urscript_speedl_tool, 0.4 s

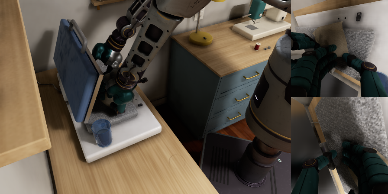R -295 723 897, -59 81 -7, 80 59 7, 19, tips 0 -25 231, 37 22 234, 0 22 234, -37 23 235. L -166 720 737, -36 84 41, 35 53 -77, 21, tips 0 26 231, 37 -23 235, 0 -23 234, -37 -23 234. Camera 1625, 0 69 72, 100 1 0

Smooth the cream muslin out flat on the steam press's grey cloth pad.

speedl(in_tool([0.013, -0.007, 0.003, -0.01, 0.05, 0.05]), a=5) # right
rq_move(230) # right
set_thumb([0.000, 0.000, 0.000]) # right
set_index([0.000, 0.000, 0.000]) # right
set_middle([0.000, 0.000, 0.000]) # right
set_ring([0.000, 0.000, 0.000]) # right
speedl(in_tool([0.001, 0.001, 0.002, 0.00, 0.00, 0.00]), a=5) # left
rq_move(223) # left
set_thumb([0.000, 0.000, 0.000]) # left
set_index([0.000, 0.000, 0.000]) # left
set_middle([0.000, 0.000, 0.000]) # left
set_ring([0.000, 0.000, 0.000]) # left
